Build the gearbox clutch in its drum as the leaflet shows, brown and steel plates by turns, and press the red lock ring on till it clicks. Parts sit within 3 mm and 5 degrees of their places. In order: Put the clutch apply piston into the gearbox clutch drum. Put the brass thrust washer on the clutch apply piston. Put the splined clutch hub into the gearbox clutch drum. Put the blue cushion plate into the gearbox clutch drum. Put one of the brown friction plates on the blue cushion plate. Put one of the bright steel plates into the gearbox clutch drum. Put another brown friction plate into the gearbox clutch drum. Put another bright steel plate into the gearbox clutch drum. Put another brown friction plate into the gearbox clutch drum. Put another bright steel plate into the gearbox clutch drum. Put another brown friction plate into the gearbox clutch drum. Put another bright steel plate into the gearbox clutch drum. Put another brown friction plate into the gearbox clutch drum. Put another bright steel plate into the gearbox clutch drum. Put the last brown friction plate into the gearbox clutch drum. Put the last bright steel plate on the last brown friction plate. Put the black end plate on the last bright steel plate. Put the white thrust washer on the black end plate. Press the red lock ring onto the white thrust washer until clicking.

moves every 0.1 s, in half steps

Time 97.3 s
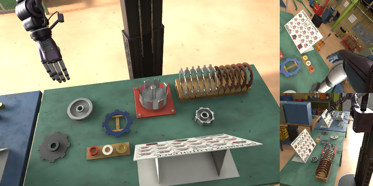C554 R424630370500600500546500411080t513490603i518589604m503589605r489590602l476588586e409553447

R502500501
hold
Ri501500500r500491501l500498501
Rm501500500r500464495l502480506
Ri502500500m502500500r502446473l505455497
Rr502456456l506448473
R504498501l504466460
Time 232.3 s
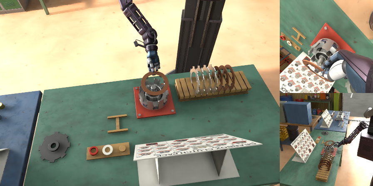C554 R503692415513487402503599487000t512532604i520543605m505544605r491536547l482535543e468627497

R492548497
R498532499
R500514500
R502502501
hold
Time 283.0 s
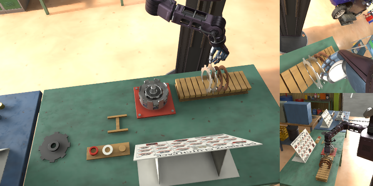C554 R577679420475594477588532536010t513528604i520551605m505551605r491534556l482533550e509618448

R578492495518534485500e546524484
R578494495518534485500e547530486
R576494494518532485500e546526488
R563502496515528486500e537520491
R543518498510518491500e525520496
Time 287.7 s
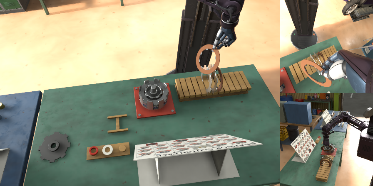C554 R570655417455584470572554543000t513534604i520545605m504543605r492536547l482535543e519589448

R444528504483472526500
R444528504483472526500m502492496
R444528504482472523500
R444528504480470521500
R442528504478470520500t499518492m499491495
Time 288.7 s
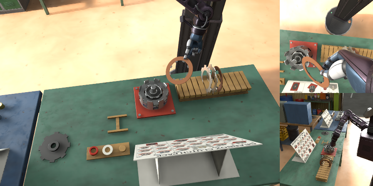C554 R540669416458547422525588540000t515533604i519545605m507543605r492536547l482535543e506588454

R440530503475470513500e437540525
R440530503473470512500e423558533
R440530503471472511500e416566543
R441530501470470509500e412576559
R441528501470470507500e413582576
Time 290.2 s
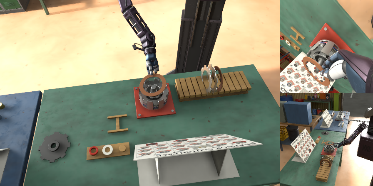C554 R502696415515485402504599485000t514533605i520545605m506543605r492536547l482535543e469631498

hold
R504506501
Rt496519492i499494498
hold
hold
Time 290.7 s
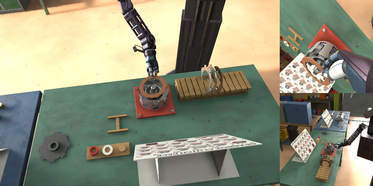C554 R502698415515485402504599485000t514533605i520545605m506543605r492536547l482535543e469633497

hold
R501498498
hold
hold
R503498499
hold
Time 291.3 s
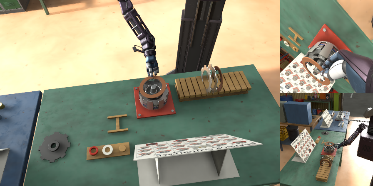C554 R502698415515485402504599485000t513533605i520545605m506543605r492536547l482535543e469633497

hold
R504498501501498504500
R504500501501496511500
R504500501501494517500
R502502501502494520500
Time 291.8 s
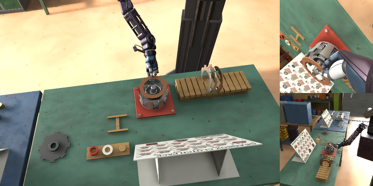C554 R503698415519487403497599486000t513533605i520545605m506543605r492536547l482535543e470633496

R502502501504494518500
R502500501504494514500
R504498501501496509500
hold
hold
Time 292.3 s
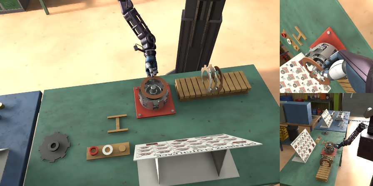C554 R503699415523490403489599488000t513533605i520545605m506543605r492536547l482535543e470631495

hold
R502502501500502500500
R502508501
R502514501502502501500
R502518501506502500500
R501518503515504501500
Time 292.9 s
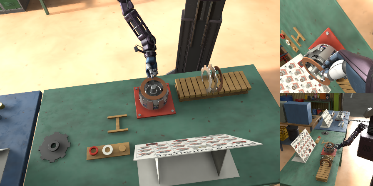C554 R503701415522492403488599490000t513533605i520545605m506543605r492536547l482535543e470632494

R502514501522504503500
R503510499530504506500i499496498m498489493e501472477
R501506498532502506500e505472474
R503506499528502505500m499490494
R504506501521502505500m500493496e505480479
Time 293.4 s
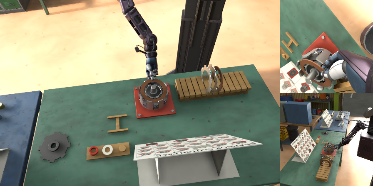C554 R502704415519514403485598512000t512532605i519544604m503542604r492536547l482535543e471626488

R504504501514502503500m501495497
Rt498520491m502497498
Rm501495497
Rt498520491m501493496
hold
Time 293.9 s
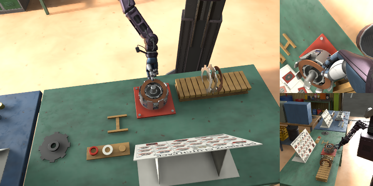C554 R503705415517521404484597518000t512533604i520545605m505543605r492536547l482535543e472625486

R502504501t499510496i500497499m500496497
R501502503t499500500i499500500m499499500e497506509
Rt499498500i500502500m498502500e496508511
Rt499498500i500503500m499504500
R503502505i500503500
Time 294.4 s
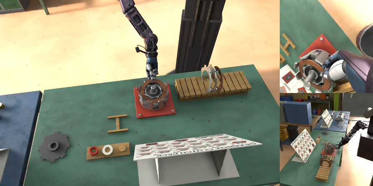C554 R502705415518521404484597518001t512530605i519545605m505542604r492536547l482535543e471625487

R502502511
R501504522t500500499i500503500m499505501e491510527
R499502534e486514542
R498492537504500501500i500499500m499505502e486506542
R500476532511500504500e485482531
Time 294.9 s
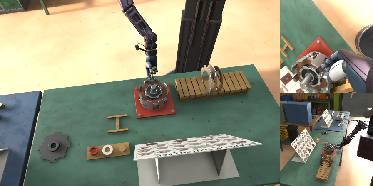C554 R502705421517522404483597519006t512530604i519549605m504547605r492536547l482535543e469627494

R499456523521502505500i500499500m501502500r500499501l500499503e487462521
R499444516530504506500m501501500r500498505e489456515
R502444511530504506500t501500501i501501501m501500500r500499504l501498503e493462508
R504454508525502506500m501500500r500498504l501499504e497474503
R503470505516502503500r500499504e497480501
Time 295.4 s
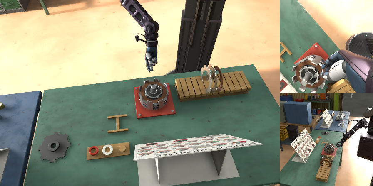C554 R501694425514542410480590539007t512529605i520549606m505549605r492534551l482533547e467618497

R501486503r500499504e500492500
Rl500500501
Rl500500501
hold
R504498499502500501500t500498500i500503500m500502500
R513496498505506497500
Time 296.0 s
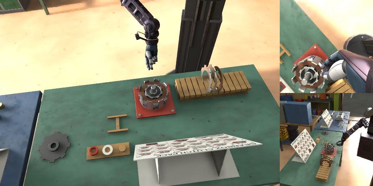C554 R501692426513545412480588542007t513529605i520549606m505549605r492533555l482533550e467617496

R525494496509512492500m500502500
R540490494515520486500
R551488494520528484500
R556486491523532482500
R556486490523532481500
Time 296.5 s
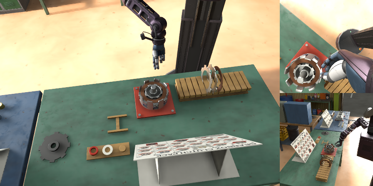C554 R510691424503556417498583556011t512528605i520552606m505551605r492533555l482533550e470616487

R556484490523530481500
R556486491523530481500
R555486493523532481500
R556486491523532481500
R556486491523530481500
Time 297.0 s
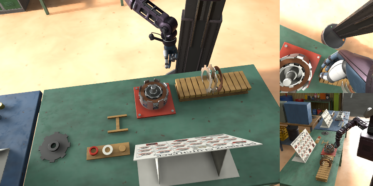C554 R523688422493571430528568567011t512528605i520552606m505551605r492533555l482533550e477615475

R556486491523530481500
R554486491522532480500
R554486491522532480500
R554488491523532481500e525498470
R554488491523530481500
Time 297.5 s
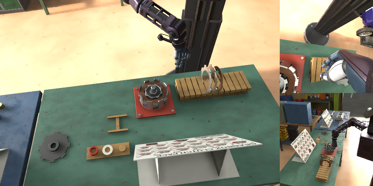C554 R536685421490585449556548568011t512528605i520552606m505551605r492533555l482533550e483615467

R554486491523530481500
R553486493522530480500
R554486491522532480500
R552488490523532481500
R551488492523530481500
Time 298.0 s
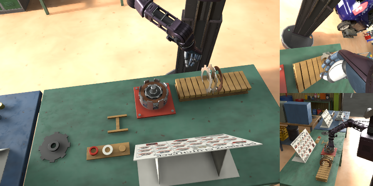C554 R549682419494595469579524557011t512528605i520552606m505551605r492533555l482533550e489617461

R554488491522530480500
R553488493521532482500
R551488492523532481500e520508486
R551488492523532481500e519510487
R551490492522530480500
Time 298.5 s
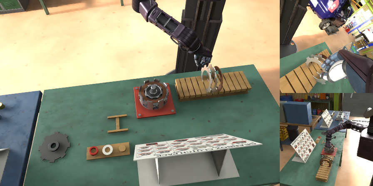C554 R561679417504599489594500535011t512528605i520552606m505551605r492533555l482533550e495620457

R553490493522532480500
R549492491521530482500
R538506494515522486500
R524520498510514491500
R512518502
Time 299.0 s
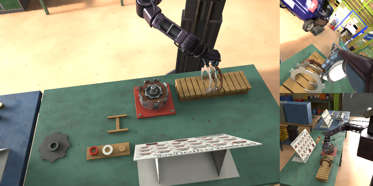C554 R572680415516599502598483514011t512528605i520552606m505551605r492533555l482533550e498626455

R506508502
hold
R502500501
hold
R502508501
R504522501
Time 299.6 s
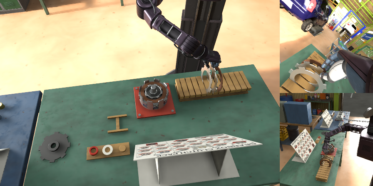C554 R572682415517598502598483513011t512528605i520552606m505551605r492533555l482533550e499627456

R504536501
R504544501e511522498
R502542501
R504532501
R501522503t500507500i500493500m500495500
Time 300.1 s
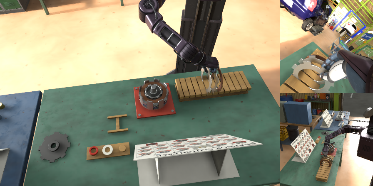C554 R572691415517598502598482513011t512528605i520552606m505550605r492533555l482533550e501632456

hold
R503504503t500507499i499493499m500496500
Ri499494499m500495500
Rt500506498i499496499m500498499
Rt501514495i498493497m500496497r500501499l500500499
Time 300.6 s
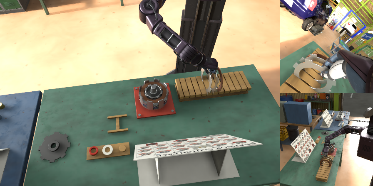C554 R572692415517598502598483513000t512532605i520545606m505545605r492533555l482533550e501633456

R502500501t503521491i497490495m499493495r500500497l500500498
Rt503523490i497489495m499492495l501500498
Rr500500498l501501498
Rt503521491r500500498l501501498
Rr500500498l500500498
R504494501r500500498l500500498
R504476501
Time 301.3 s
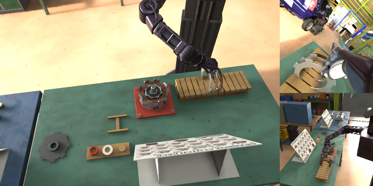C554 R572692415517598502598483513000t512534604i519545606m505545604r492534551l482533546e501633456

R504450501r500500498l500500498
R504416501e484450497
R503390503e482434496
R501376503r499501499l500501499e484428497
R501374503e488430498
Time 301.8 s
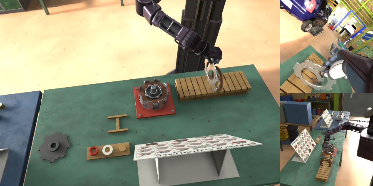C554 R572672415517599502598483513000t512535604i519545606m505545605r492534549l482533544e497621455

R502378501e492432499
R499388502501498503500
R491420501499492510500t503520491r500501499l500501499
R482458502495484520500
R474494502494478525500
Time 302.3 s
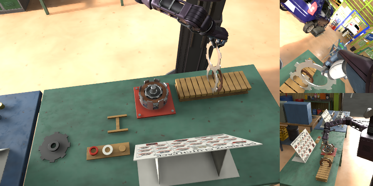C554 R570650415511599501598489518000t512535604i519545606m505545605r491535547l482535543e497608455

R468510500492474529500
R468516502490474530500
R467516504487474532500e515466494
R467518504487474532500e516454497
R467518504487472532500e520446498
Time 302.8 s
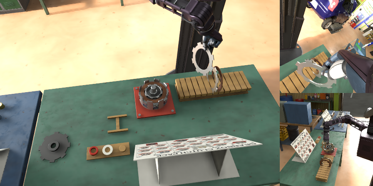C554 R560654415486599492591516539000t512535604i519545606m505545604r491535547l482535543e501601453

R467518504485472531500e515458501
R465516503483474530500e511460504
R465518505482474528500e509462505
R465518505482474528500e506468506
R466516506481474525500e499476508
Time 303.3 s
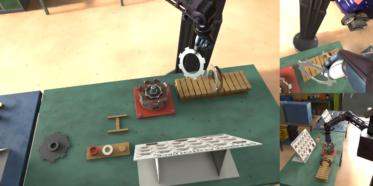C554 R550659415467591474573542554000t512535604i519545606m505545604r491535547l482535543e503591454

R466518506479474525500
R464518507477474524500
R462520506476474526500
R465518505477474524500e484498511
R466518506476472521500e481500513
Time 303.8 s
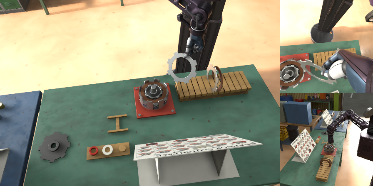C554 R541663415458575450549566557000t512534604i519545606m505545604r491535547l482535543e501588457

R464520507474472521500
R462520506472474520500
R460520506473474518500
R460520506473474516500e459526522
R460522506471474516500e454538524
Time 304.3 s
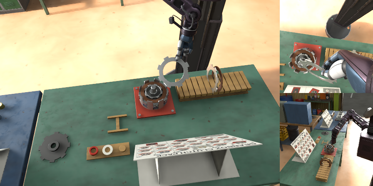C554 R531668415462555425525584549000t512534604i519545606m505545604r491535547l482535543e494590461

R461524504470474515500e451550528
R461526504468474514500e446556535
R461526504468474513500e446558541
R461528504467472510500e442568554
R461530504467472510500e440576564
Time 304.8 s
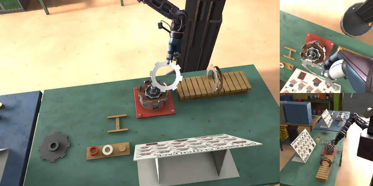C554 R521674414477530407507595529000t512534604i519545606m505545604r491535547l482535543e481604470

R459532503468474508500
R457530502466474507500
R457530502466472506500e453576594
R457532502465472505500
R453530501465474503500
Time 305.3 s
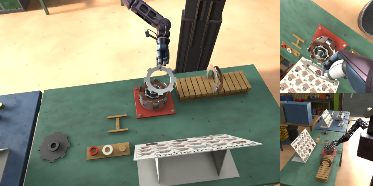C554 R511681414497502400498600503000t512534605i519545606m505545604r491535547l482535543e470621489

R458532500466474501500
R464544500470476502500
R470558500476480502500
R482564502487488502500
R495562503t502521490m499493497r500501500
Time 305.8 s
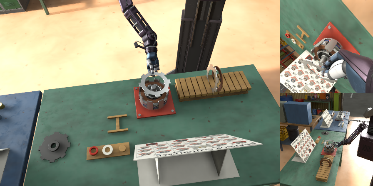C554 R503692414515481403498598480000t512534605i519545606m505545604r491535547l482535543e469632498

R502540501498498499500
R503516499
hold
hold
R502500501501504496500
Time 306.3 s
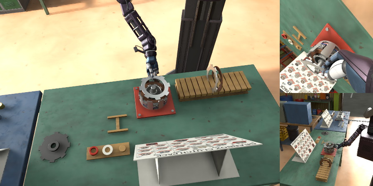C554 R503698414516480403499598480000t511534604i519545606m504546604r492536547l482535542e470635497

R500500500503506491500
R499500502502506488500
R499500502502506488500
hold
hold
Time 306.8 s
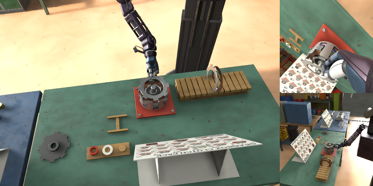C554 R502698415510482402506598482000t511534604i519545606m504546604r492536547l482535542e470635497

hold
R502502501
R502506501501500498500
R504512501503500499500
R504516501506500500500
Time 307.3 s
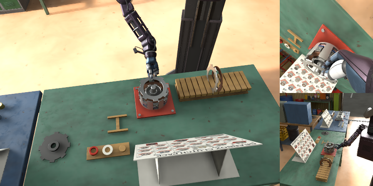C554 R502700415510483402506598484000t511534604i519545606m504545604r492536547l482535542e470636497

R504514501515498501500
R504512501520498503500
R503506497527498503500
R503506497530500504500
R503504499532500505500i499490496m500495498
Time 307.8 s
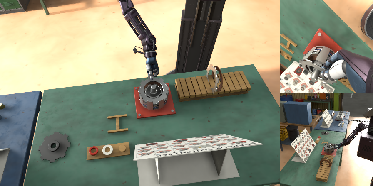C554 R502703415511503401504600504000t511533605i519543605m504544604r492536547l482535542e470631493

R503504499532498505500
R500504500527498503500i498492496e506466470
R500502500518500502500i498494497
R500504500510500501500
hold
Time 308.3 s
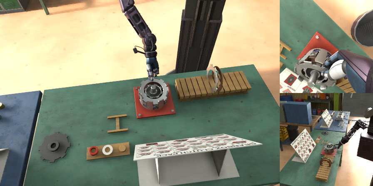C554 R502704414511520403502598520000t511534604i520542605m505545605r492536547l482535542e471623486

hold
R499504502502500501500t503517494i499495498m500495498e497506508
Rt501506498i499498499m500498499e496508511
Rt500499500i500501500m500501500
R499500502t500497500i500503500m500503500
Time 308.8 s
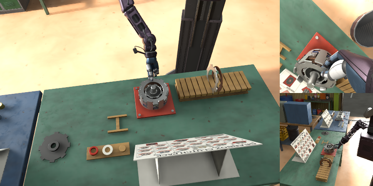C554 R502704415512521403502598521000t511531605i520544605m505545605r492536547l482535542e471624487

R499500508t500497500i500503500m500504500
R499500516i500503500
R497500527m500504501e489512532
R495496532500500500500e485512544
R495482532508500501500m499502500e485492537
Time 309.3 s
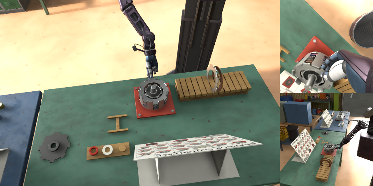C554 R501704420511522403502598522007t511529605i520548605m505549605r492536547l482535542e469625493

R497466527516500501500e486462523
R500450519527500503500i500501500m500498500r500500501l500500501e491446508
R502442513532498505500r500498503l500499503e493436502
R501446509530498504500t501500500m501499500r500498503l501497503e496446499
R502460507523498501500r500499505l500499503
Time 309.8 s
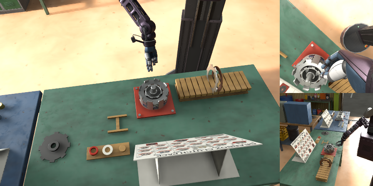C554 R500693424511542410500591542006t512529605i520548605m505548605r492534550l482533545e467614495

R503478505r500499504
Rr500500504l500500502
Rr500500502
Rr500500502
Rl500500501
R511498499503504499500t501498500i500503500m500502500l500500501
R524496498508510496500l500500501e502508488
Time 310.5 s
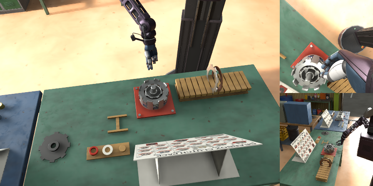C554 R501691425511545412500589546007t512529605i520549605m505549605r492534555l482533548e467611495

R546492496511518493500m500502500l501500502
R565488495516526489500
R576486494519532487500
R580486493522536486500
R580486493522536484500
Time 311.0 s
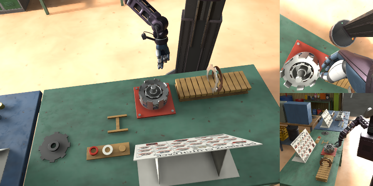C554 R515689424496557418519581555011t513527605i520551605m505551605r492534556l482533550e472612483

R580486493520534484500e533512441
R580486493520534486500e538514445
R578486493520534486500
R579484491522534484500
R581486492522534484500
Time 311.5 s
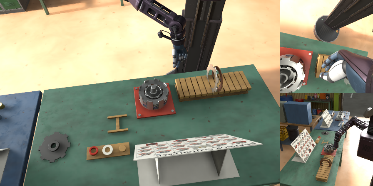C554 R533686422482572433546566559011t513527605i520551605m505551605r492534556l482533550e482613468

R580486493520534486500
R578486493520536486500
R577484492520536484500
R577484490520534484500
R579486491520534484500e548500464
